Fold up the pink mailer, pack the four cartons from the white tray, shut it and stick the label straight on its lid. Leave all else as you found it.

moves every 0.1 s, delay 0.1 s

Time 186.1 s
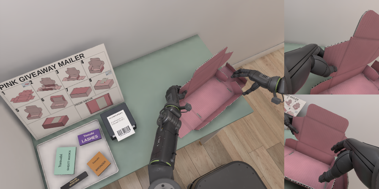C566 R603704356452588504444466575075t512497605i518584605m503584605r489577602l476584588e712683329 L546710352571554546551507414000t512467604i517457606m505458605r490459601l476460592e517657246

R495494502500478491500e496465526
R495494502501478491500e494467524
R495494502501479492500e491469522
R495493502501479492500e488471520
R495493502501478491500e485473518 Lt502464478i498525485m500513492
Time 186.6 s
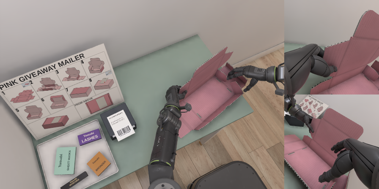C566 R600702356465593491418475552075t512497605i518584605m503584605r489577602l476584588e710669339 L546710352571554546551507414000t512467604i517457606m505458605r490459601l476460592e517657245

R494492502500479491500
R496494501500484494500
Lt502464477i498525485m501514491
hold
hold
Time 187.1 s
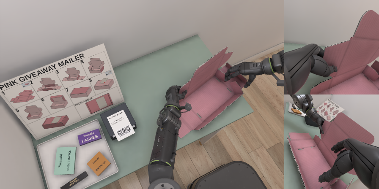C566 R599700356477596485406483531075t512497605i518584605m503584605r489577602l476584588e705661345 L546710352571554546551507414000t512467604i517457605m503459605r490459601l476460592e517657245

hold
R491504498501497498500t500503500i500496500m500496500r500496500l500501500
R481508497503494497500t500508500i500490500m500490500l500497502
R473510496503492496500t500510500i500489500m500488500r500496500l501492504
R471511495504492496500t500509500i500490500m500489500r500495500l501490504
R472513495503492496500t500503500i500499500m500499500r500497500l500491502
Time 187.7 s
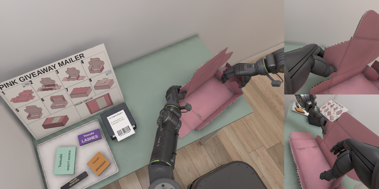C566 R594702356481597486404485525058t513504605i518575606m503575605r489573602l477581589e698662346 L546710352571554546551507414000t512467604i517457605m504459605r490459601l476460592e517657245

R475516496504492496500t501517498i500491499m500496499r500497500l500493501
R480521497504492496500t500501500i500498500m500497500
R486525498504492497500t500502500i500498500m500497500
R492529498503492497500t500494500i500502500
R497531498503492496500
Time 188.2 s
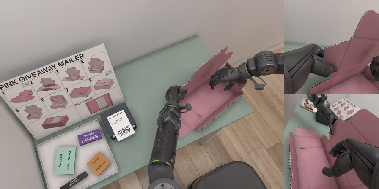C566 R583711354489599489401490511043t513513605i518568606m504569605r489569602l477571592e685664347 L546710352571554546551507414000t512467604i517457605m504459605r490459601l476460592e517657245

R499531498504491496500
R500530498504491496500
R500529500504492496500e486507496
R500528500503492496500e486506496
R501520500
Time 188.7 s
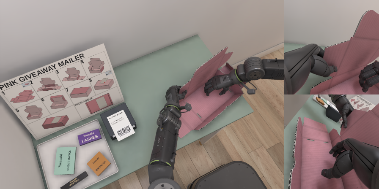C566 R582724354496600492400496498046t513510605i518568605m504569605r489569602l477571592e678668344 L546710352571554546551507414000t512467604i517457605m504459605r490459601l476460592e517657245

hold
R501502499501499500500
hold
hold
R500506500
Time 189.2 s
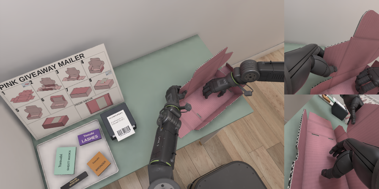C566 R582730354499600494400498493046t513510605i518568605m504569605r489569602l477571592e676670344 L546710352571554546551507414000t512467604i517457605m504459605r490459601l476460592e517657245

R500513500
R500518500
R500517499
R500512499
hold
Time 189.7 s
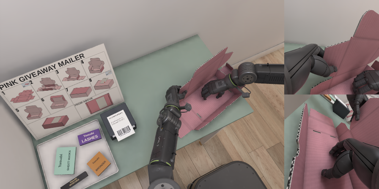C566 R582734354498600494400498493047t513509604i518568605m504569605r489569602l477571592e675672342 L546710352571554546551507414000t512467604i517457605m504459605r490459601l476460592e517657245

R502509499t500502500
hold
Rt500503501m500500501
L500502501t501471485i499520489m501511493r501502500
Rt500504501 L496502506497500498500t500490496i499507497m500504498r500501500
L491503512495500496500t500501500i500499500m500499500r500499500
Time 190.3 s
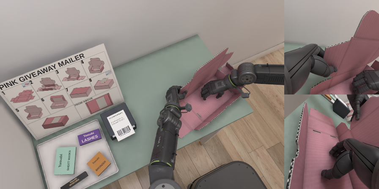C566 R581734354499600495400499493047t513509604i518568605m504568605r489569602l477571592e674672342 L546710352571554546551507414000t512467604i517457605m503459605r490459602l476460592e517657246

Rt500504500 L488503516493500495500r500498500l500498500
Rt500503500i500499500 L487502517493500495500t499501500i501499500m500498500r500497500l500497500
Rt500507500i500497500m500499500 L488501517494500496500t499502500i500498500m500497500r500497500l500497500
Rt500512499i500494500m500498500 L489501515495500497500t499505500i500492500m500493500r500492500l500494500
Rt500513499m500497500 L490501514495500497500t500511500i500487499m500487500r500488500l500483500
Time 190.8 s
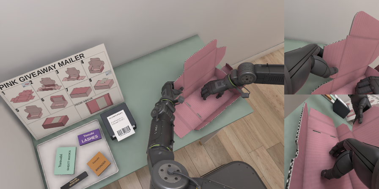C566 R581734354499600495400499493047t513508604i518567605m504568605r489569602l477571592e674672342 L542711357575552541550496414003t512471604i517454606m503456605r490457602l477457592e519648258

R502509499t500511499i500498500m500497500 L488499511495500497500t500514500i500485499m500487500r500485500l499482500
Rt500509500i500501500m500498501 L481491502t501516500i500484500m500486500r500484501l500481500
Rt500507500i500502500m500498500 L472483492t500517500i500484500m500484500r500483501l499482500
Rt500505500i500503500m500499500 L465477485t500517500i500483500m500482500r500481500l501485499
L466476480499500501500t500516500i500485500m500481500r500484500l501486495
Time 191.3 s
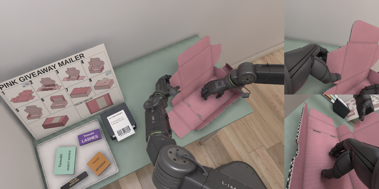C566 R582734354499600495400499493045t513509604i518564605m504568605r489569602l477571592e674672342 L534709360577551538550490414043t513490605i517432606m503436605r490435603l475431593e521641264

Rt500504500i500502500 L483483467498499505500t500509500r500488499l501491496
L503491452497499509500
Rt499504500 L519497441496499512500
Ri500501500 L525500438496499513500r500499500
Rm499500501 L532505443495500513500
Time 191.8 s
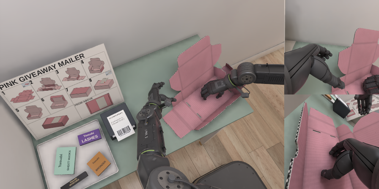C566 R581734354499600495400499493046t513508604i518566605m504568604r489569602l477571592e674672342 L528703344571559538553492415075t512505605i517417605m503417605r490417602l476417588e514632247

Rt500503500 L539511451495500512500
L548520464495500512500
Rt500504501 L555527475495500513500e501531487
L557530481495500513500e502529505
L554528484496499512500e502524515
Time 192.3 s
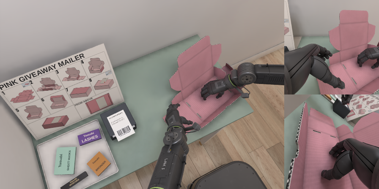C566 R581734354499600495400499493047t513508604i518567605m503567604r489569602l477571592e674672342 L545709323557575534555496417075t512505605i517417605m503417605r490416602l476417588e513639228

Rt500505500 L538519488498499508500
Rt500506500i500499500 L519509494
Rt500507500
Rt500506500
Rt500505500
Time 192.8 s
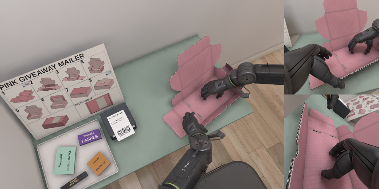C566 R581734354499600495400499493046t513509604i518566605m503568605r489569602l477571592e674672342 L560717319548582533557500417075t512505605i517417605m503417605r490416602l476417588e513646232

Ri500501500
Rt500504500
hold
L501500501
Rt500504500
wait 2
L501517502
L501532504
L498539510
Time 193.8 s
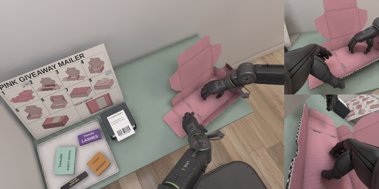C566 R581734354499600495400499493047t513508604i518567605m503568605r489569602l477571592e674672342 L560720319548582532556500417075t512505605i517417606m503417605r490416602l476417588e513647232

L494532517
L489514526
L488498533e503495528
L495489540500500501500
L507489541
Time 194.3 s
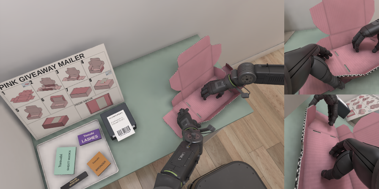C566 R581734354499600495400499493047t513508604i518567605m503567604r489569602l477571592e674672342 L556728329548581532556499417076t512505604i517417605m503417605r490416602l476417588e515653241

L521495537t501498500
L527500527t502498500
L508501507t503498500
L482498488t504498500
L461497474e488488466
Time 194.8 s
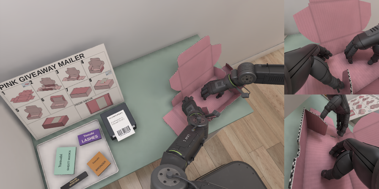C566 R581734354499600495400499493047t513508604i518567605m503568604r489569602l477571592e674672342 L561727340548582532556500417074t512504604i517417606m503417605r490416602l476417588e518653254

L454499470e488486462
L451502477t499501500
L451504490
L455508508
L466511524
